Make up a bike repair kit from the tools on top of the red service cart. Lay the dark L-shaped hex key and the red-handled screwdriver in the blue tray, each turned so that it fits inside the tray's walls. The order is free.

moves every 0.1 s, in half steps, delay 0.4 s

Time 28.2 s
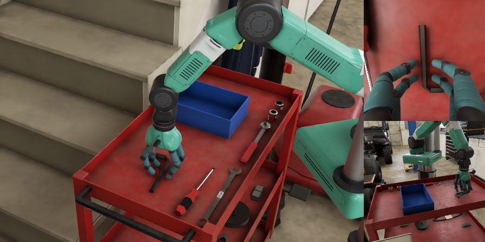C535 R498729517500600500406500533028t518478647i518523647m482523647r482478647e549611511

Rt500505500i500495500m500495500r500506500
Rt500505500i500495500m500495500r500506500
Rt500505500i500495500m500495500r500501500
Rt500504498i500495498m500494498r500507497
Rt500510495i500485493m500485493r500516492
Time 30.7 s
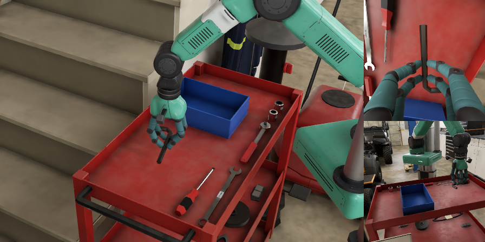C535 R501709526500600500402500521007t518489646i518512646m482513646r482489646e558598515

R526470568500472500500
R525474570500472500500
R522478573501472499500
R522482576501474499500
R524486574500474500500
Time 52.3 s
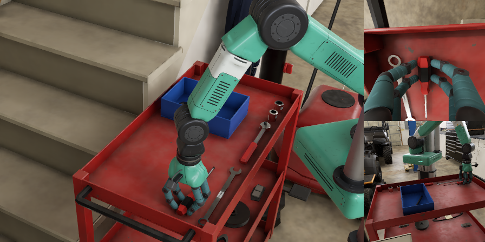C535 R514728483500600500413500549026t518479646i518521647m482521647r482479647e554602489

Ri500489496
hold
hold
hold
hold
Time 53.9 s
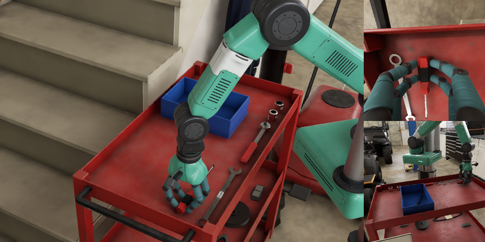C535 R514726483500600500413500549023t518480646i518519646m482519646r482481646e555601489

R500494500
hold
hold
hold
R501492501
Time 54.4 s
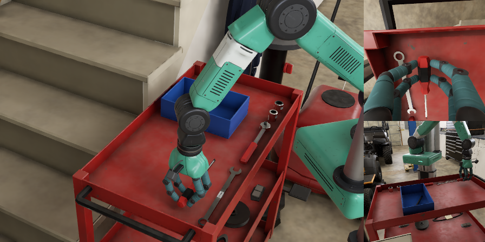C535 R514721483500600500413500549023t518480646i518519646m482519646r482481646e558598490

R501482501
R503472506
R503468511
R508466518
R508466524
R512464531500492500500
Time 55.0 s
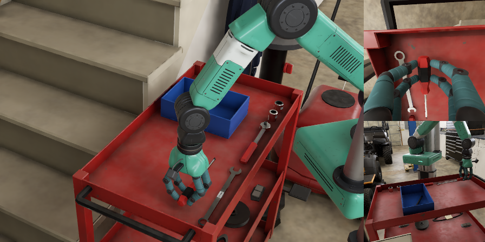C535 R514720483500600500413500549023t518480646i518519646m482519646r482481646e559597490

R516466539500484500500
R516468548501478499500
R516470553501476499500
R515472557500472500500
R518476560500470500500
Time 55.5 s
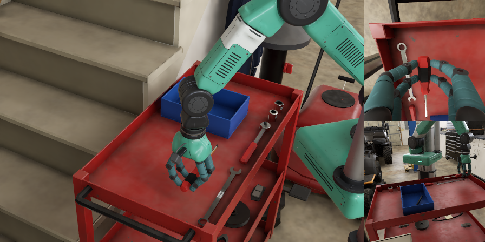C535 R516711488500600500412500547023t518480646i518519646m482519646r482481646e564590494

R521476563500468500500
R524478566501468499500
R522480567501468499500
R521484569501468499500
R521486571500466500500
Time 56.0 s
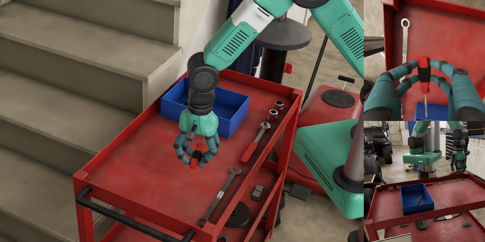C535 R520704502500600500403500526022t518480646i518519646m482519646r482481646e570584502

R524486574500466500500
R527488577500466500500
R527490577501464499500
R528494578501464499500
R527496577501466501500
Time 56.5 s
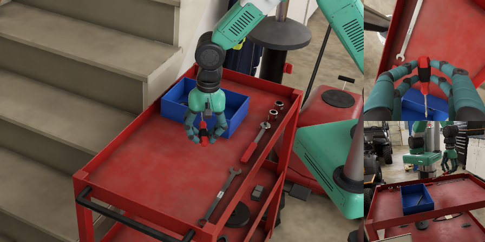C535 R525699520500600500400500497022t518480646i518519646m482519646r482481646e576581511

R524498577501466501500
R521500577501466499500
R522502576501466499500
R522502573500468500500
R522502570500468500500
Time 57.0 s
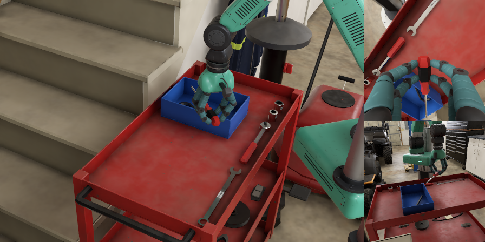C535 R532697540500600500406500466022t518480646i518519646m482519646r482481646e581579522

R521502566501470499500
R521506563503474500500
R521508560501478501500
R519512556
R517514552
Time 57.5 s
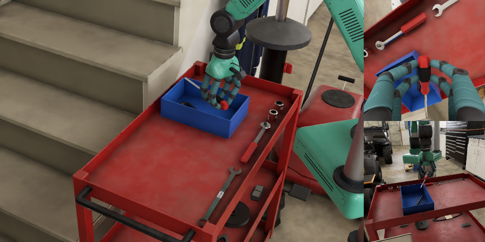C535 R537697557500600499418500442022t518480646i518519646m482519646r482481646e583581532

R513518545501500499500
R511520541
R508524532
R509524525
R508522515
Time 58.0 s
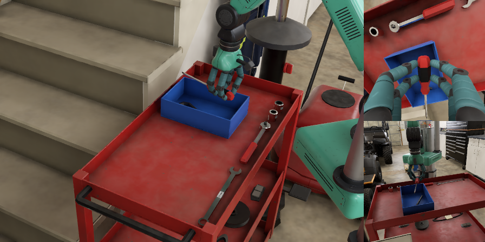C535 R543700574500600500430500428022t518480646i518519646m482519646r482481646e585584541

R503520508
R500512503
hold
hold
hold
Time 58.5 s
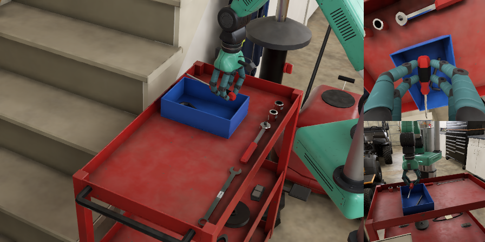C535 R545706582501600500430500428022t518480646i518519646m482519646r482481646e584588547

R499504499
R499510499
R500512497
R501512499
R501510499
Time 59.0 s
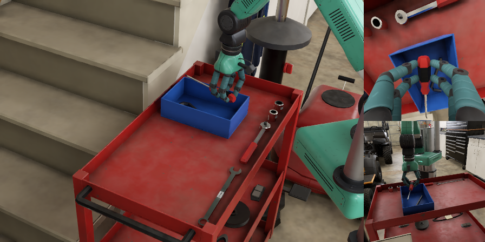C535 R546707583500600500430501428022t518480646i518519646m482519646r482481646e583589548

R500510500
R499510499
R499512499
R500512500
R499510501
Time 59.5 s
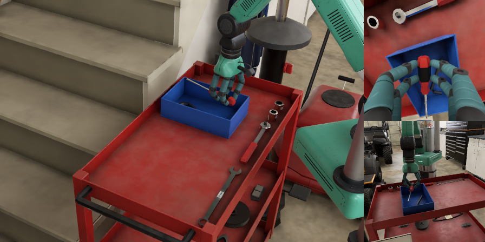C535 R546710582500600500430501428022t518480646i518519646m482519646r482481646e582590549

R499510501
R500510500
R500512500
R500512500
R500512500
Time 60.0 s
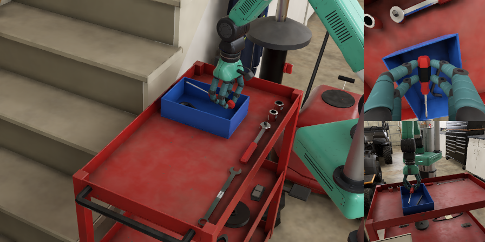C535 R545713582501600500430501428022t518480646i518519646m482519646r482481646e581592550

R500512500
R500512500
R500512500
R501510499
R501512499
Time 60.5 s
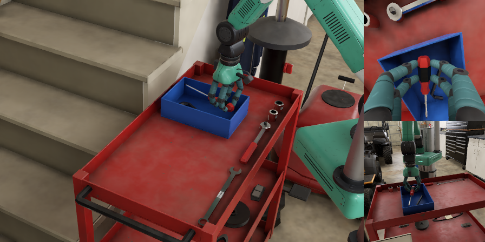C535 R545716582500600500430501428022t518480646i518519646m482519646r482481646e579594551

R500512500
R500512500
R500512500
R501512499
R500512500
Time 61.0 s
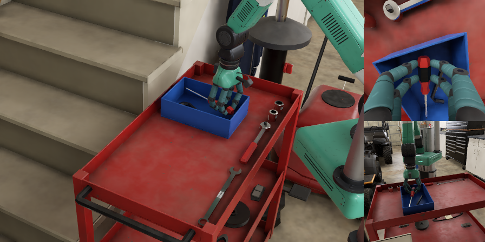C535 R545719582500600500430501428022t518480646i518519646m482519646r482481646e578596552

R500512500
R500512500
R500512500
R500510500
R500508500
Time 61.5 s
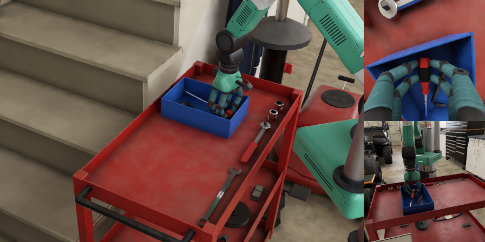C535 R545723582501600500430501428022t518480646i518519646m482519646r482481646e577598553

R500508500
R500506500
R501506501
hold
R500502500
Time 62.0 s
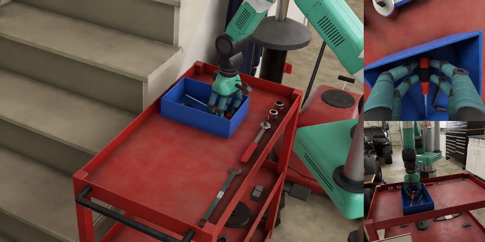C535 R545725582500600500430501428022t518480646i518519646m482519646r482481646e576600554

R499502499
hold
R500502500
hold
hold
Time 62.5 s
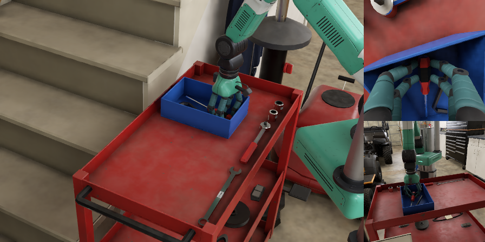C535 R546727582500600500430501428022t518480646i518519646m482519646r482481646e575600554

R500500500t500510497m500484494r500517493
hold
hold
hold
hold
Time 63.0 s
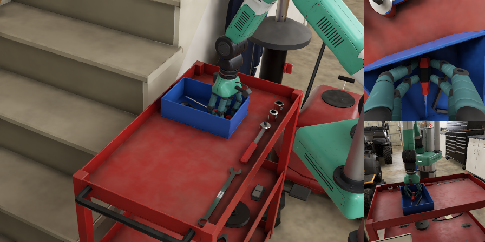C535 R545727582500600500430501428022t518480646i518519646m482519646r482481646e575601554

hold
Rt500505498i500492498m500491497r500509497
Rt500501500i500499500m500499500r500501500
Rt500498500i500502500m500502500r500498500
Rt500496500i500504500m500504500r500496500
Rt500496500
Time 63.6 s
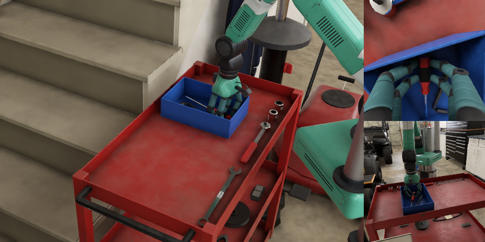C535 R545727582500600500430501428022t518480646i518519646m482519646r482481646e575601554

hold
Ri500503500m500502500r500497500
Rt500499500m500502500
hold
hold
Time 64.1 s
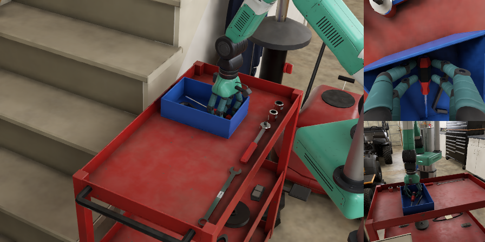C535 R545727582500600500430501428031t518476646i518523646m482523646r482477646e575601554

Ri500501500
hold
R500498500
R500494500
R500486500
R500478500
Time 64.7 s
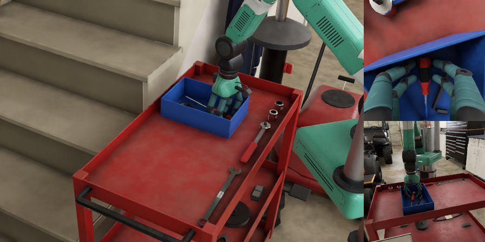C535 R545727582500600500430501428035t518475646i518525646m482525646r482475646e575601554

R500472500
R500466500
R500460500
R500454500
R501450499
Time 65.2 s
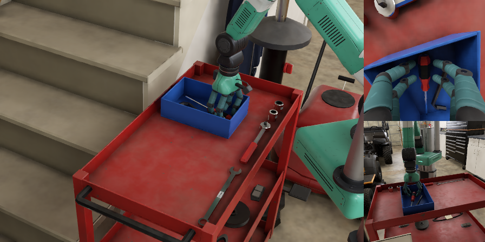C535 R545724582500600500430501428035t518475646i518526646m482525646r482475646e576599554

R501448499
R500458500
R500478500
R500494500
hold
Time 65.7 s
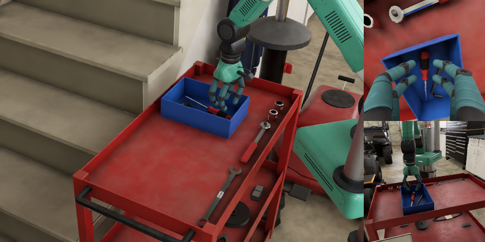C535 R546712582500600500430501428035t518475646i518526646m482525646r482475646e580592550

hold
R500494500t500488500i500511500m500511500r500489500
R501488501t500476500i500523500m500523500r500477500
R501478501t500467500i500533500m500534500r500466500
R501474499t500462500i500538500m500539500r500461500
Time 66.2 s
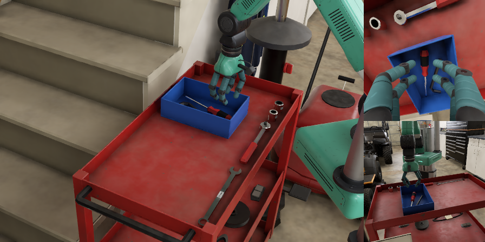C535 R546708582500600500430501428035t518475646i518526646m482525646r482475646e583589548

R501468499t500472500i500529500m500529500r500471500
R503466500t500485500i500517499m500517499r500483499
R504462501t500495499
R506460500
R508458500t500500499
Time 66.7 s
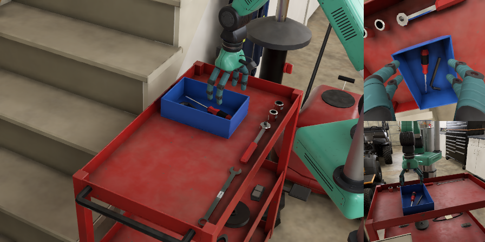C535 R546703582500600500430501428113t518435647i518563648m482564648r482436648e584587546

R510456501t500501500
R511458500
R513460498
R514464500
R516466501
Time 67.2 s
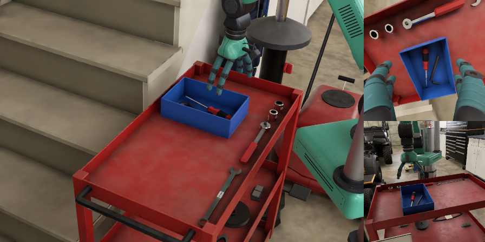C535 R547693582500600500430501428126t518426646i518574647m482574647r482426647e589582543

R516472501
R514476500
R511480500
R508486500
R506492500
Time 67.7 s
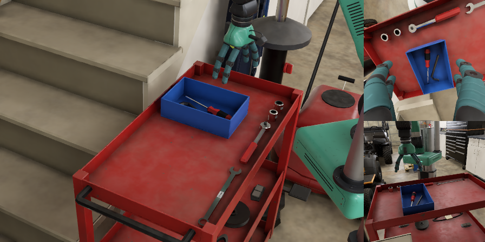C535 R551683582500600500430500428126t518426646i518574647m482574647r482426647e595577539

hold
hold
hold
hold
hold
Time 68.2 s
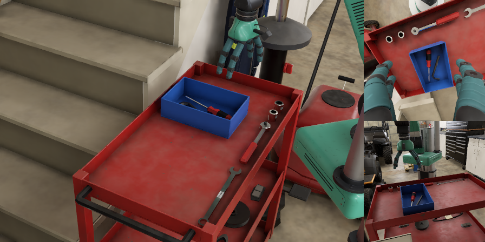C535 R553680582500600500430501428126t518426646i518574647m482574647r482426647e598575537

hold
hold
hold
hold
hold
hold
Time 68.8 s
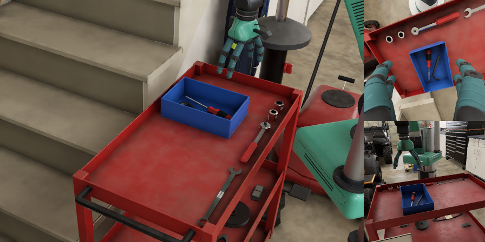C535 R553680582500600500430501428126t518426646i518574647m482574647r482426647e598575537

hold
hold
hold
hold
hold
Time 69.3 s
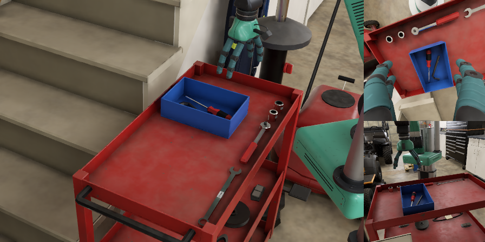C535 R553680582500600500430501428126t518426646i518574647m482574647r482426647e598575537

hold
hold
hold
hold
hold
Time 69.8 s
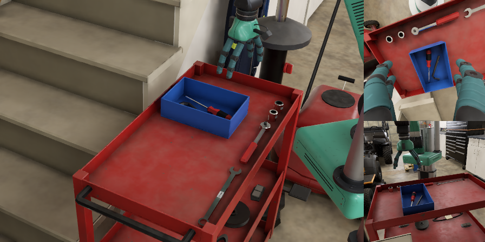C535 R553680582500600500430501428126t518426646i518574647m482574647r482426647e598575537

done
